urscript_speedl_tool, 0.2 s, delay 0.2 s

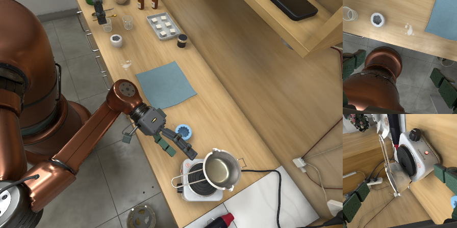R 95 554 126, 73 38 -57, -28 93 26, 138. L -219 409 590, 0 100 0, 45 0 -89, 138. Camera 1438, 9 89 44, 99 -10 0

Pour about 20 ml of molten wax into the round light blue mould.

speedl(in_tool([0.046, -0.039, -0.028, 0.31, -0.08, -0.01]), a=5) # right
rq_move(0) # right
speedl(in_tool([0.000, 0.000, 0.000, 0.00, 0.00, 0.00]), a=5) # left
rq_move(0) # left
